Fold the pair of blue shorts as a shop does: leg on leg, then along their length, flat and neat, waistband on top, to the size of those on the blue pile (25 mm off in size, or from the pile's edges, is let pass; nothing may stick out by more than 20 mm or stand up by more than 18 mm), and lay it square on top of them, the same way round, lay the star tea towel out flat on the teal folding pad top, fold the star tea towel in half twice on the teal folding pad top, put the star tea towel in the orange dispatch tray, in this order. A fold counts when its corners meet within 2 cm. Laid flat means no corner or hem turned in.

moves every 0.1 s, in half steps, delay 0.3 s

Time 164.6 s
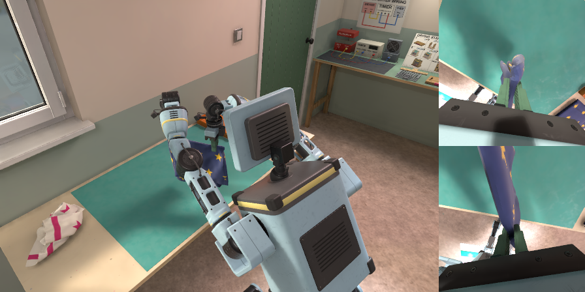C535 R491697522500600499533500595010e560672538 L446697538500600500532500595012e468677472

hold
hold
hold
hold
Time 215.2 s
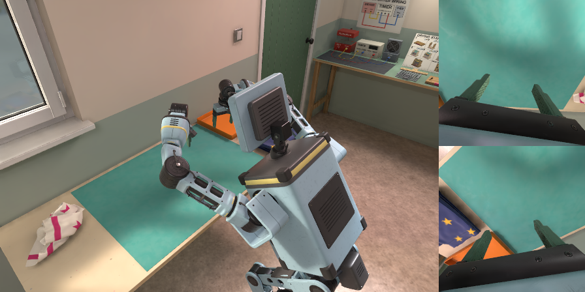C535 R498710594490599509412495454090e576684602 L446709539490599509421498439090e455678461

B507542500
B508542500
B508542500
B507542501
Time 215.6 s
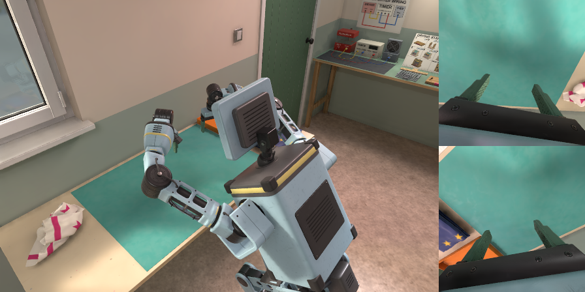C535 R483710582490599509412495453090e561684591 L432709527490599509421498439090e440678450

B507542501
B507542501
B507542500
B507541500
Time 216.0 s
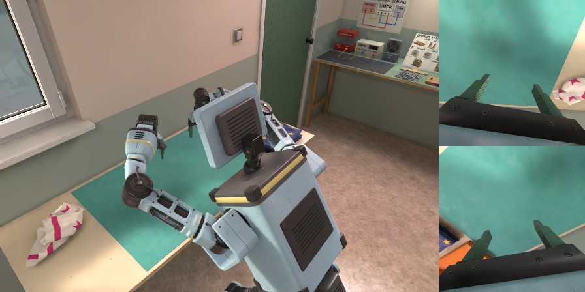C535 R469710571490599509412495453090e547684580 L417710516490599509421498439090e426678438

B507541500
B507540501
B507540501
B507540500
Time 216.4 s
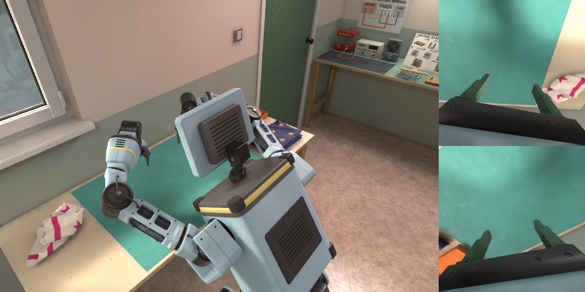C535 R454710559490599509412495453090e532684568 L403709504490599509421498439090e411678427

B507540500
B507539500
B506538501
B506538501
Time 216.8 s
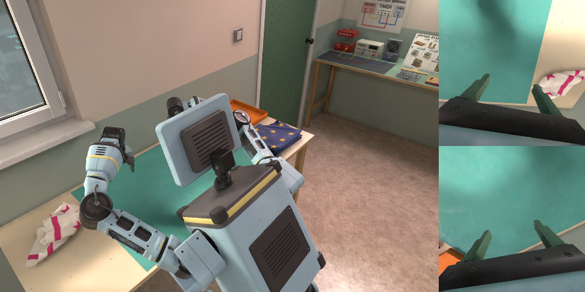C535 R440710548490599509412495453090e518684558 L389709493490599509421498439090e398678416

B506537500
B507536500
B507536500
B506535501
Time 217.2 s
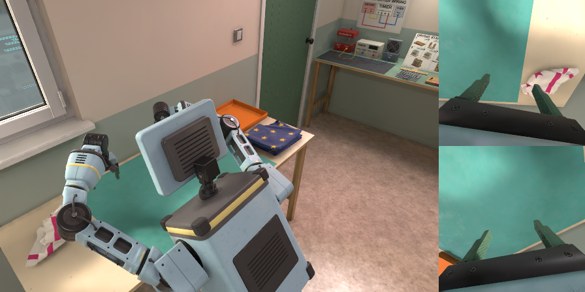C535 R427710538489599509412495453090e505684547 L376709483490599509421498438090e384678405

B506535501
B506534501
B505533500
B505532500
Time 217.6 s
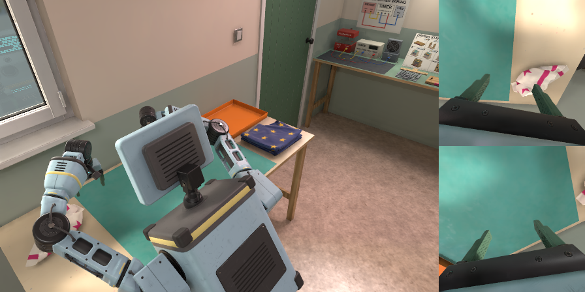C535 R415710528490599509412495453090e492684537 L363710473490599509421498438090e372678395

B505531500
B505530500
B505529500
B505528500
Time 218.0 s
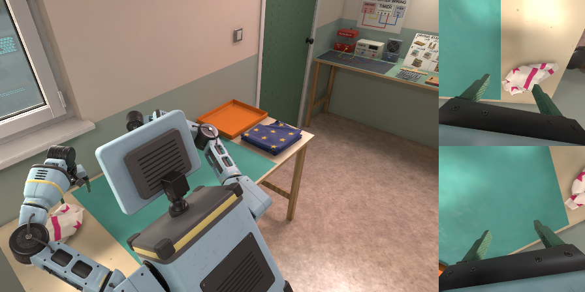C535 R403710519490599509412495453090e481684528 L352709464490599509421498438090e361678386

B505527501
B505526501
B504525500
B504524500
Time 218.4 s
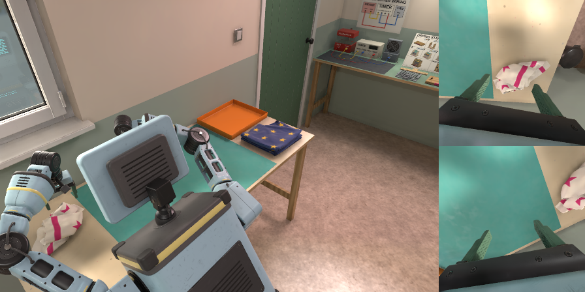C535 R393710511490599509412495453090e471684520 L342709456490599509421498438090e351678378

B504523500
B504522500
B504521500
B503520501
